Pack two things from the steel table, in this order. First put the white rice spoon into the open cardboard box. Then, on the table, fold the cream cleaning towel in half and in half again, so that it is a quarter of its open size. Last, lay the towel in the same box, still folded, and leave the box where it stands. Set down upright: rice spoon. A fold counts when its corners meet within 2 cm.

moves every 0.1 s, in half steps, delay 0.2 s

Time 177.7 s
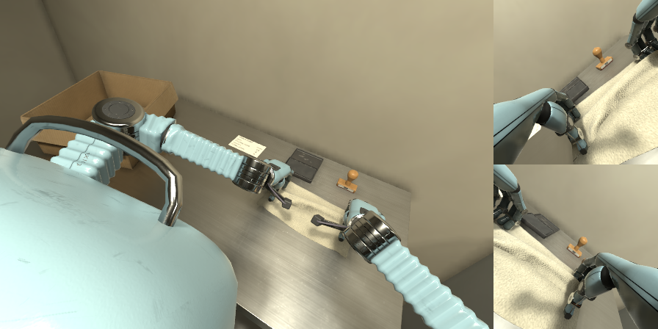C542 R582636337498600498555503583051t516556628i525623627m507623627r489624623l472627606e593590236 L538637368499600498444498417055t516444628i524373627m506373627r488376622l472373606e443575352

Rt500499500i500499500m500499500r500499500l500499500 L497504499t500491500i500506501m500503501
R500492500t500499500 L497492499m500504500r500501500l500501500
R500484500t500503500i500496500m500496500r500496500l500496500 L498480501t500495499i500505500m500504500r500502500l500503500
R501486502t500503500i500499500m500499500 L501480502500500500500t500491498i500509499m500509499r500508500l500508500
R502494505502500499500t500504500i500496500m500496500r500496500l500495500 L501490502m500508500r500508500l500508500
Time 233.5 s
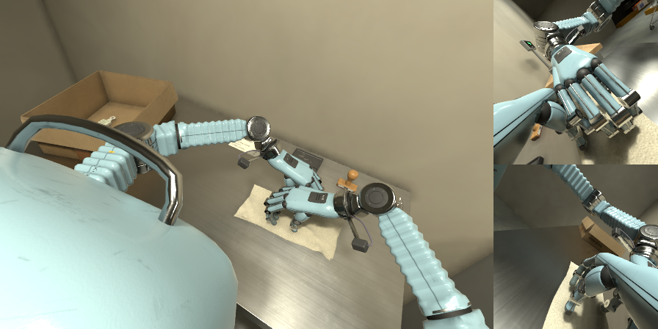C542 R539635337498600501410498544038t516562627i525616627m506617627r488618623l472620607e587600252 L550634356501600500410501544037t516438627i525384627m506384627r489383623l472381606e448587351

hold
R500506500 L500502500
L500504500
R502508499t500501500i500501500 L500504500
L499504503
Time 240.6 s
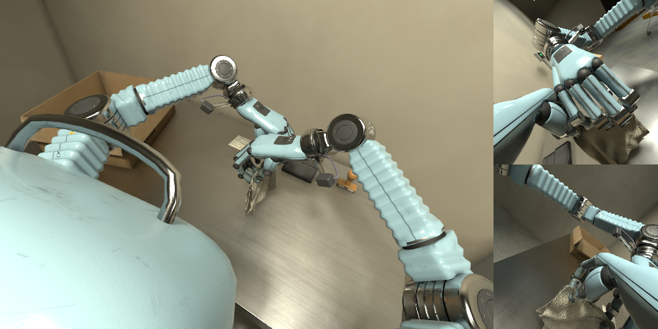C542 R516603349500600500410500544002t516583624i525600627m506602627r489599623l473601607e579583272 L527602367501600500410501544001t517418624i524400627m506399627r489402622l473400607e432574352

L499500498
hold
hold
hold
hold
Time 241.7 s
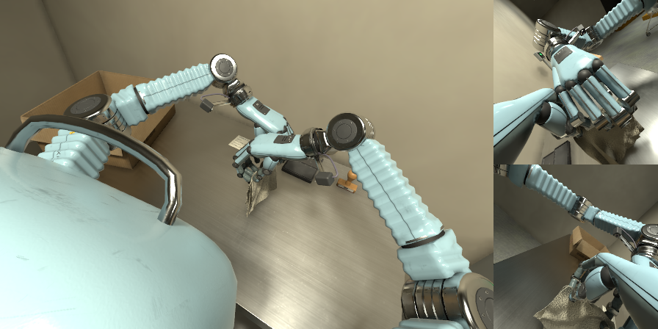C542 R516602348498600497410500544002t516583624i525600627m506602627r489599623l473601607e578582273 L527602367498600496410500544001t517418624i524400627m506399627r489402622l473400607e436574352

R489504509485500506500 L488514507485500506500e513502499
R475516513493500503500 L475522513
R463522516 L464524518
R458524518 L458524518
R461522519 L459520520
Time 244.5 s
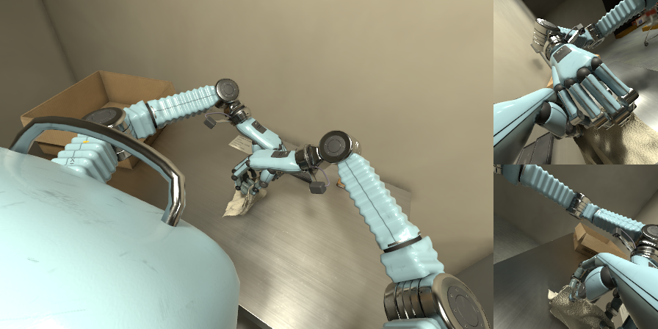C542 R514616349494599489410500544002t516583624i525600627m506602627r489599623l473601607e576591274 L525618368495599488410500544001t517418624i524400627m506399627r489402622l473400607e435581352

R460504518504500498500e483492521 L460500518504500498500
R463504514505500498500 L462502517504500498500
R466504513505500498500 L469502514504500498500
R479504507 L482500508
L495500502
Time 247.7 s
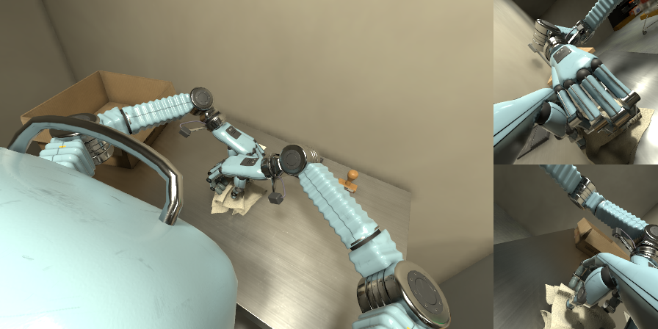C542 R500628357498600499410499544024t516569628i525609627m506609627r489610622l473612607e570596279 L510628375499600498410500544029t516435628i525390627m507390627r489389622l472386606e421585351

R499496498t500494499i500506500m500506500r500506500l500506500 L500496500t500505500i500495500m500495500r500494500l500495500
R498480496t500492500i500508500m500508500r500508500l500508500 L501480502t500507501i500493500m500493500r500493500l500493500
R501462493 L498462505
R520458480499500498500 L482458514503498501500l500498500
R543466468501502497500 L460468524503496501500
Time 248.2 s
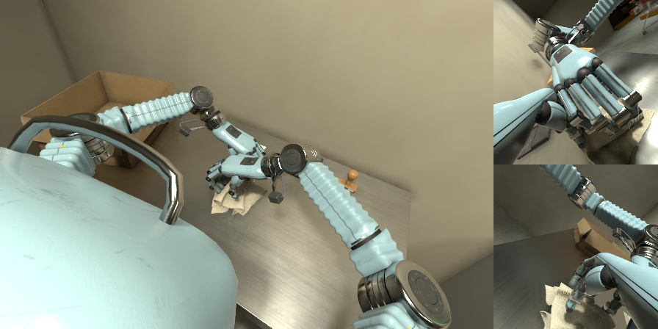C542 R500626357498600499410499544033t516565627i525614627m506614627r489615622l473618607e570595280 L510626375499600498410500544034t516436627i525385628m507385627r489384622l472381606e422584351

R565484463501504497500e543488453 L439484531503494501500
R575500463498504496500t500499500e544490446 L426500526503490503500
R564516483498508495500e527500462 L430514496503482503500
R546526506498512495500e512506482 L441524460502476504500
R531530521497512497500 L452526440502476504500
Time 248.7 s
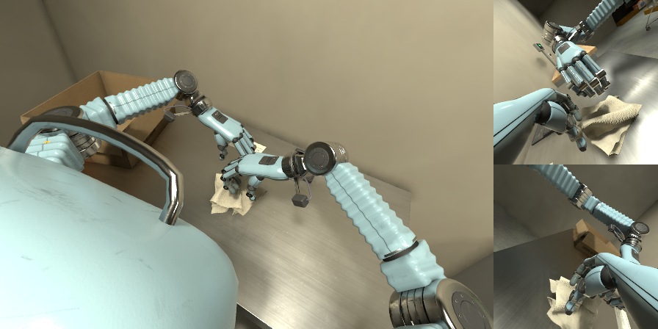C542 R513619349501600500412501547039t516562627i525617627m506617627r489618622l473620607e579591270 L498620382498600500408498540040t516439627i525383627m507383627r488382622l472379606e414580349

R522528525497512497500 L463526435500476504500
R516522521498510496500 L472522447499480503500
R512514517501508497500 L481516461498486501500
R507508510 L490508478
R501504502500502500500 L497504493
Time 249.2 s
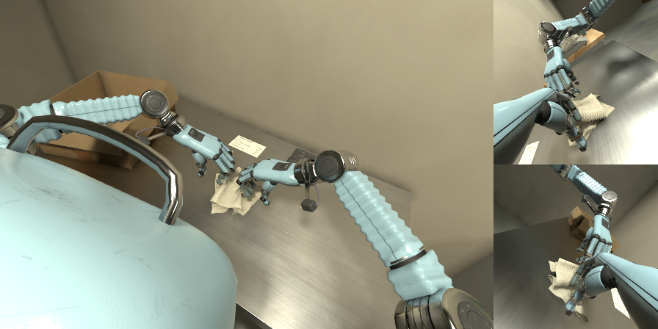C542 R521626353504600497417505555039t516562627i525617627m506617627r489618622l473620607e580593269 L486626369494600501402494518040t516439627i525383627m507383627r489382622l472379606e391575338

hold
L499500498500500500500
hold
R502498499
R500502500 L502502504
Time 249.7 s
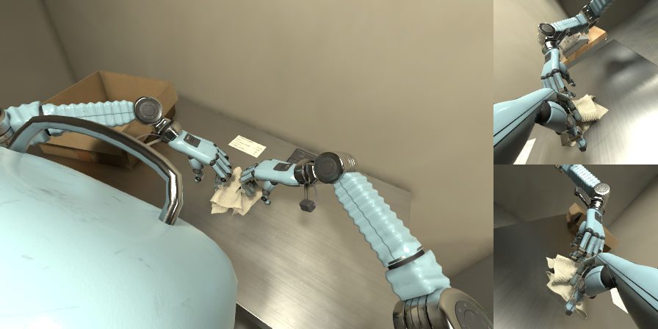C542 R522628354504600497418505557039t516562627i525617627m506617627r489618622l473620607e579593269 L484628366494600501401494516040t516439627i525383627m507383627r489382622l472379606e388574336

R496514502 L504514520500496500500
R491528504 L508524534500494500500
R493532503 L505524526500496500500
R498526501 L502516510
R499516498
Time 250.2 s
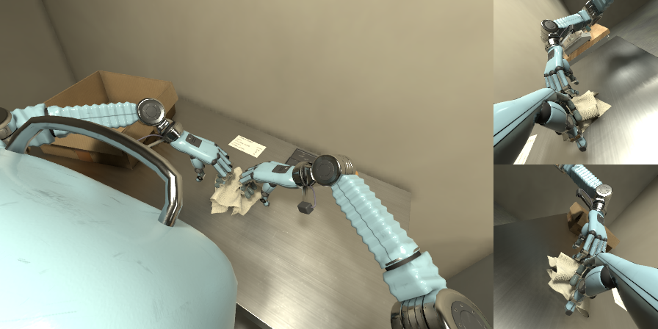C542 R521631355504600497418505557039t516562627i525617627m506617627r489618622l473620607e579595269 L485630370494600500401494513040t516439627i525383627m507383627r489382622l472379606e390576337

R500510500 L501502497
R500506500
hold
L500500500
R502502499 L500502500
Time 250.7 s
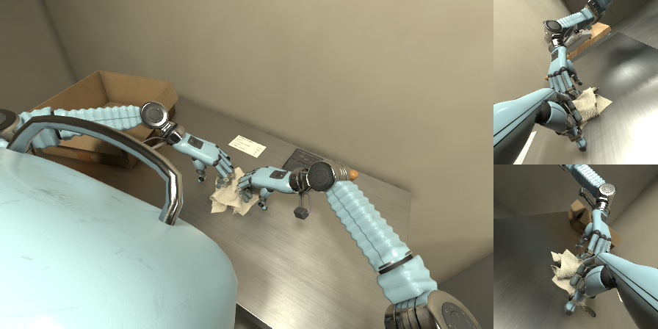C542 R521635355504600497418505557039t516562627i525617627m506617627r489618622l473620607e578597269 L486633371494600500401494513040t516439627i525383627m507383627r489382622l472379606e391578338

hold
R501502497 L500502500
R508502492 L500502500500502500500
R519504488 L501502502500504500500
R529506481500498500500 L502500505500508500500
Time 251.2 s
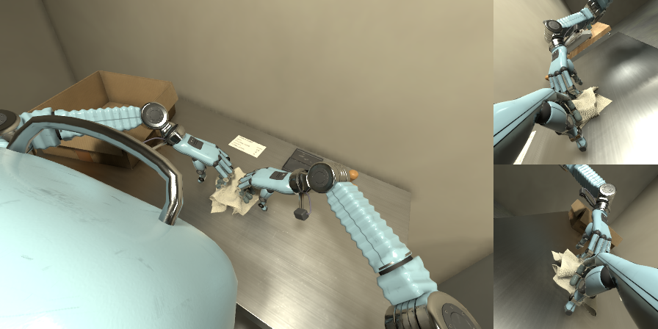C542 R521636355504600497418505557039t516562627i525617627m506617627r489618622l473620607e578598269 L486634371494600500401494513040t516439627i525383627m507383627r489382622l472379606e391578338

R537506475 L505500507500512500500
R545504467500496500500 L506502508500514500500
R550504465i500500501 L505502511501514502500
R552504464497496499500 L505502511501514502500
R552504464i500500501 L507502510500516500500
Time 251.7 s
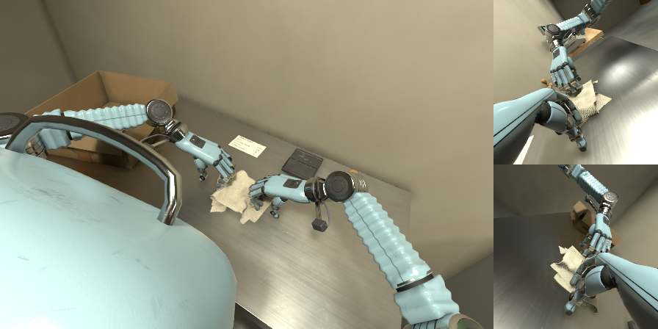C542 R531636349504600498417504556039t516562627i525617627m506617627r489618622l473620607e582599262 L486634373495600501403495523040t516439627i525383627m507383627r489382622l472379606e394581340

R552504464497496499500 L505502511500516500500
R552504464 L505502511500516500500
R551506467499498498500 L507502510500514500500
R547504468499496498500m501500500 L507504510500512500500
R540504472 L504504509503512501500
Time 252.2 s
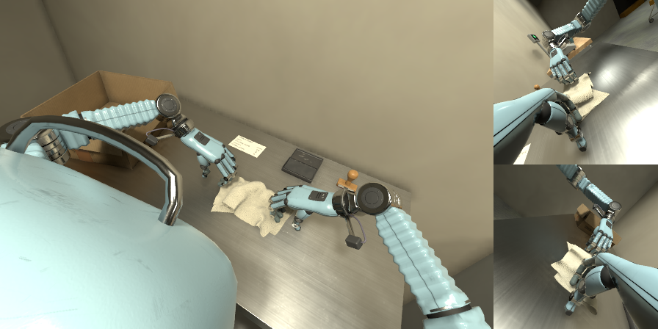C542 R544636339504600498416504554039t516562627i525618627m506617627r489618622l473620607e587599252 L488635376495600501407495537040t516439627i525383627m507383627r489382622l472379606e401584344

R532506477497498499500 L503504507503510501500
R523506483m500500501 L502502504500506500500
R517506488 L501502502
L501500502500502500500
hold
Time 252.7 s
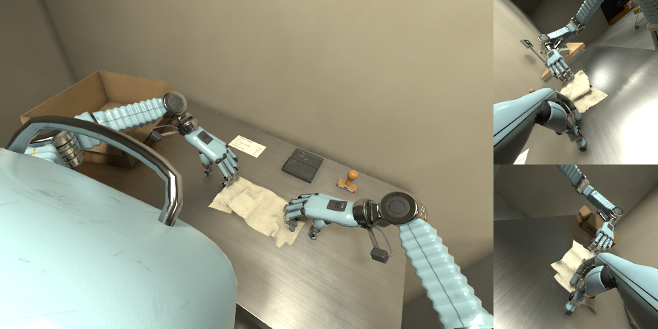C542 R553636333504600498415504552040t516562627i525618627m507618627r489618622l473620607e589599245 L489636378495600502411495545040t516439627i525383627m507383627r489382622l472379606e407587346

hold
Rm499500500
Ri500499500
R502504499t500505499i500495500m500495500r500495500l500496500 L500498500t500496499i500505500m500505500r500505500l500505500
R501486497 L502484499t500491501
R497464497500498500500t500505499i500495500m500495500r500495500l500496500 L502468495t500493501i500505500m500505500r500505500l500505500
R469460494502496504500t500501500i500499500m500499500r500494500l500494500 L510468467501502497500t500497499i500505500m500505500r500505500l500505500
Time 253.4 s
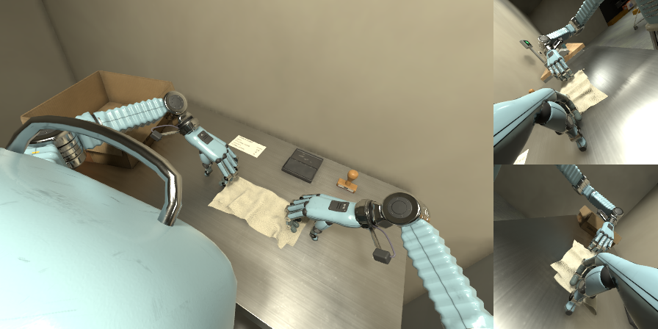C542 R553636333504600498415504552037t516563627i525616627m506616627r489617622l473619607e589598245 L489636378495600502411494545038t516438627i525384627m507384627r489384622l472381606e407587347

R440472492502492505500t500502500i500498500m500499500r500494500l500494500 L518478437499504494500t500498500
R425488487503490507500t500501500i500497500m500497500r500499500l500498500 L523490422498504490500t500496500i500501500m500500499l500503500
R425496487503490507500t500502500i500498500m500499500 L525498422500504489500t500498500i500501500m500501500
R441508489503492507500t500501500i500499500m500498500 L518508437499504492500t500499499i500502499e481498491
R464514494 L512512462t500496499i500504499m500503500e489500494
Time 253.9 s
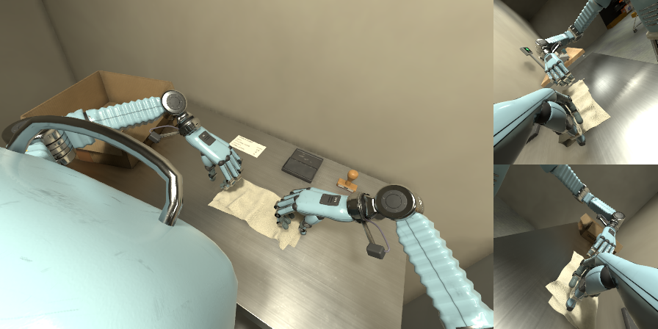C542 R543629331501600499412501547026t516568626i525611627m507611627r489608622l473611607e589598246 L493629367499600502412498547022t516429628i525391628m507391627r489391622l472388606e402585345

R484512498t500499500 L505510482t500501501i500501500m500501500
R496504500501498502500 L502504495499500498500t500499500i500499501
Lt499503501
hold
R499502498t500501502i500499500 L500502500t500503501i500499500m500499500r500499500l500499500
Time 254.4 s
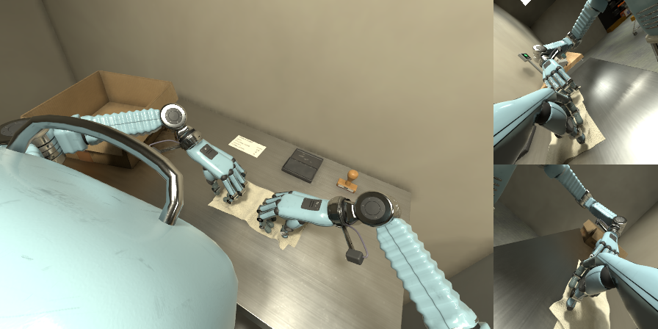C542 R533631330498600501410497544024t516569626i525610627m507609628r489610622l473612607e588601246 L496631358503600502413501549018t516427628i525393627m506393627r489391622l472389606e399585343

R499512498t499500502 L499510498t500502500
R500524500t500500501 L501518497t500501499m500499500
R500526500 L502514499
R500524500 L500510500t500499500
R499516498 Lt500498500
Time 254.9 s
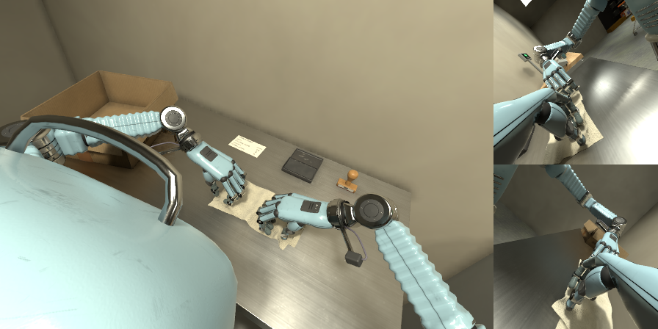C542 R533634330497600501410497543024t516569628i525609627m507609628r489610622l473612607e588602246 L496634358503600502413502549022t516430628i525392628m507392627r489390622l472388606e399586343

R501512497
R502512499 Lt500501500
R502510499 L500502500
R500508500 L501504502
hold
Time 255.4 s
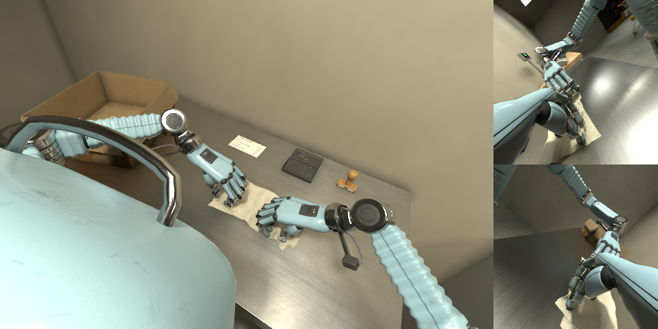C542 R533637330497600501410497544023t516570628i525609627m507609628r489610622l473612607e588604246 L496635358503600502413502549021t516429628i525392628m507392627r489390622l472388606e399587343

R502506499 L500502500
Rt500501501i500497500m500497500r500497500l500498500 L500502500t500499500i500502500m500502500r500503500l500502500
Rt500502500i500499500m500499500r500494500l500494500 L500504500t500497499i500501499m500500501r500506500l500506500
R499508498t500504499i500498499m500499499r500494500 Lt500496499i500502499m500501500r500506500
Rt500512496i500491499m500493499r500491500l500491500 L500502500t500499498i500501500m500501500r500499500l500499500
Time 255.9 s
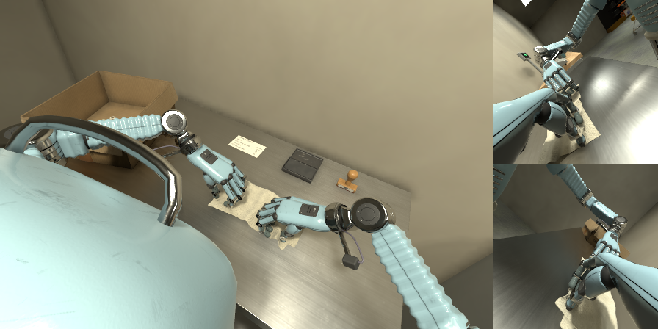C542 R534637330498600501410497544022t516570628i525608627m507609628r489609622l473612607e588604246 L496636358503600502413502549022t516431628i525392628m507392627r489391622l472388606e399587343

L500502500t500499500i500502500r500502500l500502500
Rt501508497 L500504500t500495499i499507500m500506500r500507500l500507500
Rt500502499m500498500r500497500l500497500 Lt501495498
Rt500499500 L500504500t501497498i500503500m500503500
Rt500498501i499500500
